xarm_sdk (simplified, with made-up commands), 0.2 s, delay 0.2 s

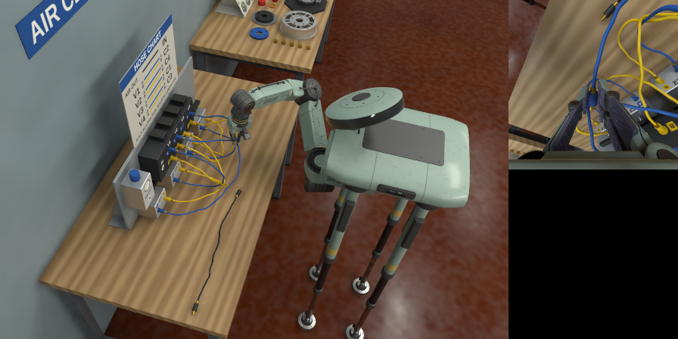R 582 -59 191, 13 -15 -98, 76 65 0, 15. Base. Camera 216 1169 1528, 15 -63 -76, -96 -28 4
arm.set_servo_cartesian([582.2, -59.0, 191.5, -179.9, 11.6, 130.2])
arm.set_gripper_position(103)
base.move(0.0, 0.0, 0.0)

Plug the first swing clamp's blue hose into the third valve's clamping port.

arm.set_servo_cartesian([621.4, -54.0, 225.5, -179.8, 11.7, 148.0])
arm.set_gripper_position(0)
